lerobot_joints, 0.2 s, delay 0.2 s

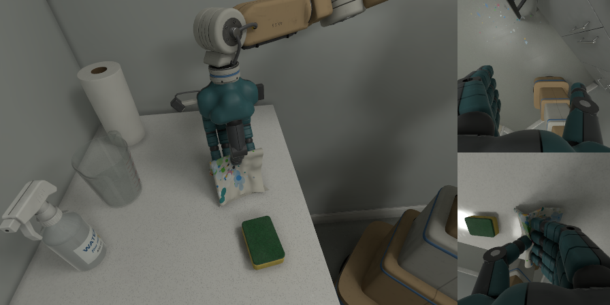R joints 12 61 76 -112 91 -64, 456 -593 101, 8 14 -99, -56 -81 -16, 0, tips 0 -17 180, 43 5 183, 14 5 184, -14 5 184, -43 5 183. L joints 49 13 55 14 -102 97, 653 242 88, 0 0 -100, 0 -100 0, 156, tips 0 97 180, 43 -93 183, 14 -93 183, -14 -93 183, -43 -93 183. Torso joints 684. Camera 766 -301 516, -51 -51 -70, -66 75 -6
{"right_j1.pos": 12.1, "right_j2.pos": 61.1, "right_j3.pos": 75.7, "right_j4.pos": -112.0, "right_j5.pos": 90.7, "right_j6.pos": -64.0, "right_grip.pos": 0, "right_thumb_x.pos": 0.0, "right_thumb_y.pos": -17.1, "right_thumb_z.pos": 179.7, "right_index_x.pos": 42.7, "right_index_y.pos": 4.8, "right_index_z.pos": 183.5, "right_middle_x.pos": 14.2, "right_middle_y.pos": 4.9, "right_middle_z.pos": 183.5, "right_ring_x.pos": -14.2, "right_ring_y.pos": 4.9, "right_ring_z.pos": 183.5, "right_little_x.pos": -42.7, "right_little_y.pos": 4.8, "right_little_z.pos": 183.5, "left_j1.pos": 48.9, "left_j2.pos": 12.6, "left_j3.pos": 54.8, "left_j4.pos": 14.5, "left_j5.pos": -102.2, "left_j6.pos": 96.8, "left_grip.pos": 100, "left_thumb_x.pos": 0.0, "left_thumb_y.pos": 96.6, "left_thumb_z.pos": 180.2, "left_index_x.pos": 42.7, "left_index_y.pos": -93.4, "left_index_z.pos": 183.4, "left_middle_x.pos": 14.2, "left_middle_y.pos": -93.4, "left_middle_z.pos": 183.4, "left_ring_x.pos": -14.2, "left_ring_y.pos": -93.4, "left_ring_z.pos": 183.4, "left_little_x.pos": -42.7, "left_little_y.pos": -93.4, "left_little_z.pos": 183.4, "t1.pos": 684.4}

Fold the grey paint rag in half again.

{"right_j1.pos": 11.5, "right_j2.pos": 66.5, "right_j3.pos": 77.3, "right_j4.pos": -101.9, "right_j5.pos": 89.7, "right_j6.pos": -63.1, "right_grip.pos": 0, "right_thumb_x.pos": 0.0, "right_thumb_y.pos": -5.2, "right_thumb_z.pos": 175.3, "right_index_x.pos": 42.7, "right_index_y.pos": -0.2, "right_index_z.pos": 181.7, "right_middle_x.pos": 14.2, "right_middle_y.pos": -0.2, "right_middle_z.pos": 181.7, "right_ring_x.pos": -14.2, "right_ring_y.pos": -0.1, "right_ring_z.pos": 181.7, "right_little_x.pos": -42.7, "right_little_y.pos": 0.1, "right_little_z.pos": 181.1, "left_j1.pos": 48.9, "left_j2.pos": 12.6, "left_j3.pos": 54.9, "left_j4.pos": 14.5, "left_j5.pos": -102.2, "left_j6.pos": 96.8, "left_grip.pos": 100, "left_thumb_x.pos": 0.0, "left_thumb_y.pos": 96.6, "left_thumb_z.pos": 180.2, "left_index_x.pos": 42.7, "left_index_y.pos": -93.4, "left_index_z.pos": 183.4, "left_middle_x.pos": 14.2, "left_middle_y.pos": -93.4, "left_middle_z.pos": 183.4, "left_ring_x.pos": -14.2, "left_ring_y.pos": -93.4, "left_ring_z.pos": 183.4, "left_little_x.pos": -42.7, "left_little_y.pos": -93.4, "left_little_z.pos": 183.4, "t1.pos": 684.4}
